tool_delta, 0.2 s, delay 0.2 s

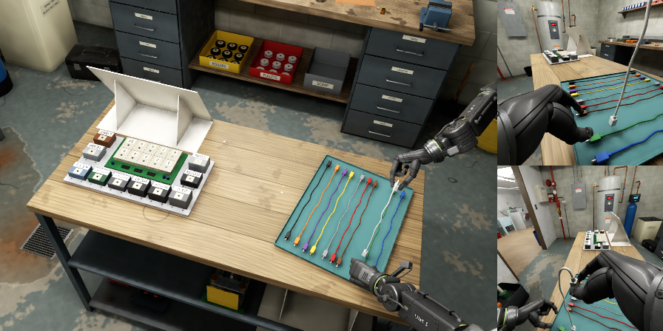R 440 894 754, -33 71 -63, -88 0 47, 2, tips 13 29 105, 13 49 105, 6 37 55, -9 36 48, -18 34 44. L 384 1130 644, 27 76 59, 89 4 -45, 16, tips 13 -19 104, 13 -59 106, 5 -36 63, -8 -34 56, -18 -33 50. Base. Camera 1214, 3 74 67, 100 -5 0

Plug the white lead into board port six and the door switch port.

R500500500500500500498t501507498i501493498m500500500r500500499l500500500 L519497554503496500499t500500500i500500500m500500500r500500500l501500500 B500500500
